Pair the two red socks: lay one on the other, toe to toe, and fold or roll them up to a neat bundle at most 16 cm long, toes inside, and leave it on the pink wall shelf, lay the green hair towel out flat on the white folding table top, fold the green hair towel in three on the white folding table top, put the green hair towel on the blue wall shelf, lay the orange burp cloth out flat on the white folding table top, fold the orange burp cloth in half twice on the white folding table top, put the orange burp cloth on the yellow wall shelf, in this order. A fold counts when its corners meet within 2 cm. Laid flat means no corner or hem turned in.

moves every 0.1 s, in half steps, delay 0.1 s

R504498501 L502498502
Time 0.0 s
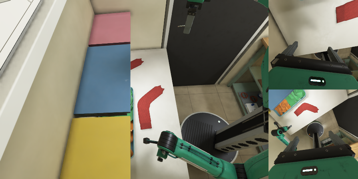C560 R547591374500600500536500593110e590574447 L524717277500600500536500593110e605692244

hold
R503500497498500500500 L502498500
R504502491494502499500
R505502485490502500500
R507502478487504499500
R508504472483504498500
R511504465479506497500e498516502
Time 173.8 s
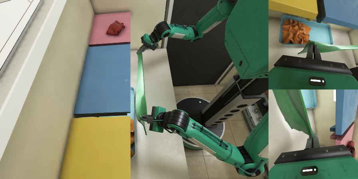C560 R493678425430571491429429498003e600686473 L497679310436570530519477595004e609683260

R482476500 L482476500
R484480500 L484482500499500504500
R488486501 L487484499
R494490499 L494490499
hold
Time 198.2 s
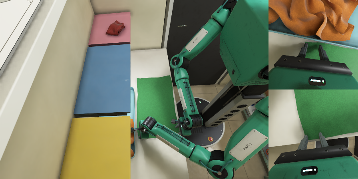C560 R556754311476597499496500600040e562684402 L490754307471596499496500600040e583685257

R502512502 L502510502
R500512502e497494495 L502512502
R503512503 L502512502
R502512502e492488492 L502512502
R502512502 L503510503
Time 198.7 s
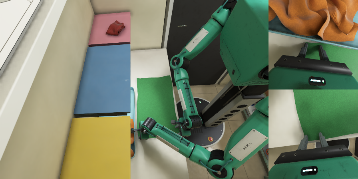C560 R556757310476597499496500600040e561683401 L491757307471596499496500600040e583686257

R500506502
L503504503
hold
L502504502
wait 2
R501504506500500500494 L503504505500500500494
R502504508500500500490 L502504508500500500490
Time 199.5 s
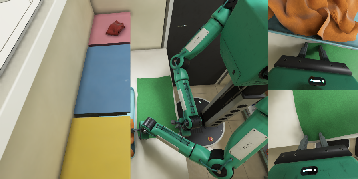C560 R556758310476597499496500600040e560682400 L491758307471596499496500600040e583686258

R500504510e495498505 L502504510
R500504510500500500496 L502504508498500498495
R501504512 L502504510
R501504512500500500496 L502504510500500500496
R501504512 L502504508
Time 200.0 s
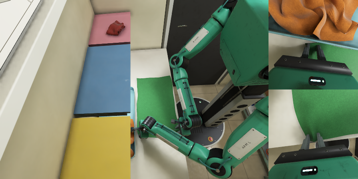C560 R556758312476597499496500600022e559681402 L490758309471596498496500600022e582687259

R500504510500500500496 L503504505500500500495
R500504508 L504504507
R500504508502500500495 L503506505500500500496
R500504508 L501506506
R502504508 L501506504
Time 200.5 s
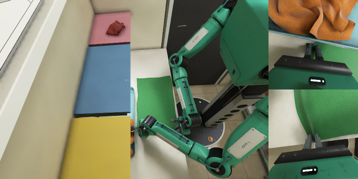C560 R556758313476597499496500600013e559682403 L490758310470595499496500600014e582687260

R501504506500500500497 L503506503500500498495
R501504506 L503504503
R501504506 L503504503
hold
hold
R501504506500500500497 L503504503500502500497
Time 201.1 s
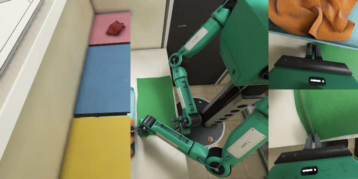C560 R556758314476597499496500600010e559682404 L490758310471596499496500600009e582687260

hold
hold
hold
L503504503
R501504506
hold
L503504503
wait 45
R501502504
R501500506 L503500503
R501496506 L503496503
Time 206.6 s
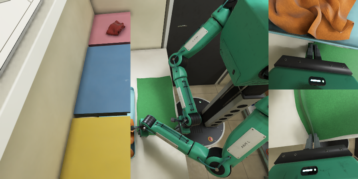C560 R556758314476597499496500600006e559682404 L490758311471596499496500600005e582687260

R501490506 L503490503
R501484504 L503486503
L500486502
R502494502 L502492502
hold
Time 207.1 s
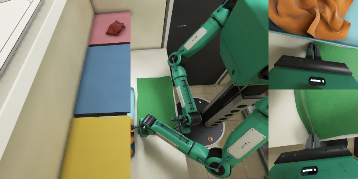C560 R556756315476597499496500600006e558681405 L490756311471596499497500600005e582687260

hold
hold
R502490502498500500500 L500490502496500501500
R503478503494500499500 L501478504494500501500
R501470506492500500500 L501470506492500500500
R500468510492500500500e482490522 L502468508492498500500
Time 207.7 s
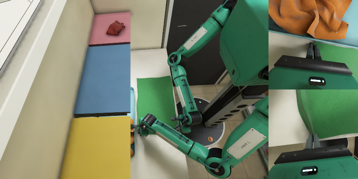C560 R556754315476597497496502600006e557681407 L490754311471596497497502600005e582687260

R501468514490500500500 L501466514492498500500
R502466518490500500500 L502466518490500500500
R503464522488500501500 L501462524490500500500
R502462526488500501500 L502462528490500500500
R502462534487500499500 L502462536488500501500e470494523
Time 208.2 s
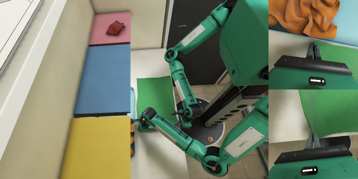C560 R556745318476596489496511599006e553680415 L490745314471595489496510599005e578685261

R501464541487500499500 L503466540486500501500
R500468547485500499500e485492569 L501466549488500501500
R502472553485500499500 L502470553487500499500
R503476559486500501500 L501472559485500499500
R504480563486500501500 L502480563485500499500
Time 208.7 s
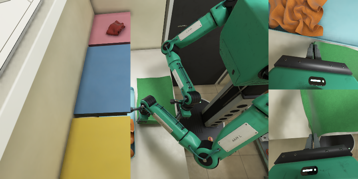C560 R555737329477595477496523597006e549678432 L490737325471593480496520598005e571685269

R503484569485500499500e504492593 L503484567486500501500
R503488571485500499500 L503490567486500501500
R503496571485500499500 L501494569486500501500
R502502565485500499500e520490590 L502500565487500499500
R503502540 L503502540492500500500
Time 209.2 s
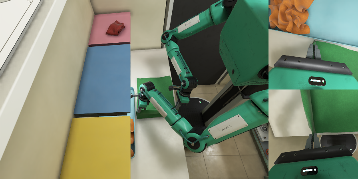C560 R556733346477591465497535594006e551677456 L490734342471590468496532595005e563685286

R501500514496500501500 L501500514
hold
hold
hold
R502498502
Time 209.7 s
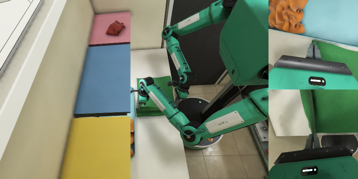C560 R555734351477589461497539592006e553676464 L490734347471589465496536593005e561685292

hold
hold
hold
Re522520505
Re547544508
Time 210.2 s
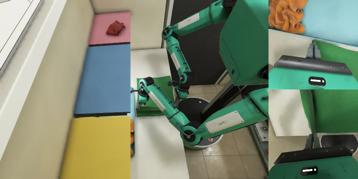C560 R555734351477589461497539592006e553676464 L490734347471589465496536593005e561685292

Re563556508
Re566556504
Re569554499
Re571552495
Re572550490
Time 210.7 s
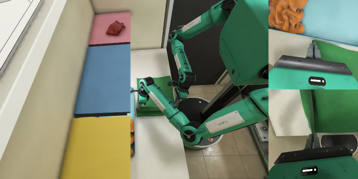C560 R555734351478589461497539592006e568689465 L490734347471589465496536593005e561685292

Re573548486
Re574544482
Re569538480
Re546524486
hold
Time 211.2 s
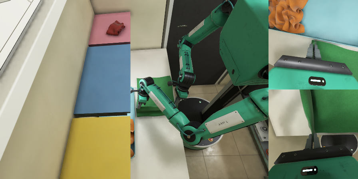C560 R555734351478589461497539592006e587701462 L490734347471589465496536593005e561685292

hold
hold
hold
hold
hold
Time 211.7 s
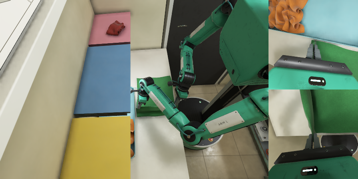C560 R555734351477589461497539592006e589702461 L490734347471589465496536593005e561685292

hold
hold
hold
R502504526494500499500 L501504524494500501500
R503512551487500499500 L503512551490500500500
R504518563485500499500 L502516565488502501500e480492574
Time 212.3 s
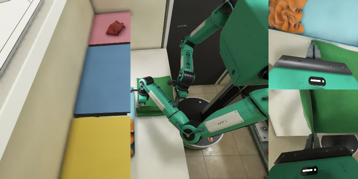C560 R555734354478588459497541591006e590702463 L490735350471588463496538592005e560685293

R503520559486500501500 L501518561486502501500
R503524549486500501500 L501522549488500501500
R503528540485500499500 L503526542488500501500
R501532533485500499500 L503530532488500501500
R500532529488500501500 L502530528490500500500
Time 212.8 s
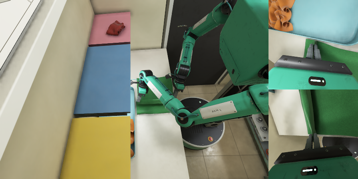C560 R555741368478583448497553585006e599697482 L490741364471583453497549587005e557684311

R503532522488500501500 L501530522490500500500
R502530516490500500500 L502528518492500500500
R503530512490500500500 L503528514492502500500
R503526505490500500500 L504526507492502502500
R503524503492500500500 L503524503492500502500
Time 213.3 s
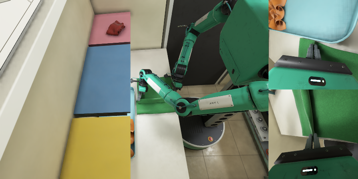C560 R555749373478577440497561579006e604693490 L490750369471579445497556583005e558683325

R502520502494500499500 L502520502
R502512502 L502510500498500500500
R502504500498500500500 L502504498
L502500498
hold
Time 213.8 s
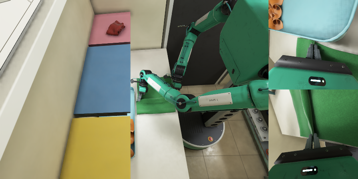C560 R555753374478574437497564576006e605693491 L490753370471577443497559581005e559682330

hold
hold
R503498495
R503498493e489498498
hold
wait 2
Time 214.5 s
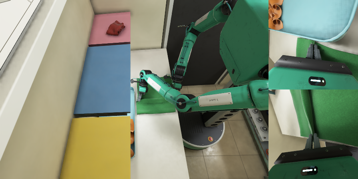C560 R555753373478574437497564576006e604693491 L490753370471577443497559581005e559682330

R501480496 L503482495
R501464494 L503466493
R502464489 L501464487
R503476485 L501474485
R503486475 L501486477
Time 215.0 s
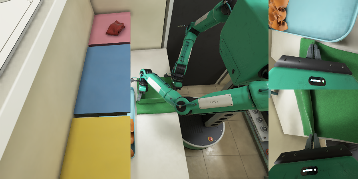C560 R555747372478574437497564577006e604692491 L490748369471577443497559581005e558682326

R502494471 L502494473e492500475
R502500471 L504500470
R501502475 L502502473
R501506485496500499500 L502506483496500499500
R503510493492500500500 L502510491494500499500
